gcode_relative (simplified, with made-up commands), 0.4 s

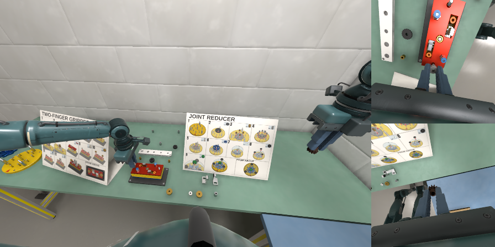R 391 -349 327, -1 -1 -100, 0 -100 1, 13. L 430 279 100, -1 0 -100, -100 0 1, 14. Base. Head 5 38. Camera 115 8 597, 78 7 -62, 9 -100 0

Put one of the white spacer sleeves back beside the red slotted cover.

T1 G91 G1 X0.0 Y0.0 Z0.0 A0.0 B0.0 C0.0 S0.0
T2 G91 G1 X0.1 Y-0.1 Z-9.9 A-0.2 B-0.2 C-0.2 S0.4
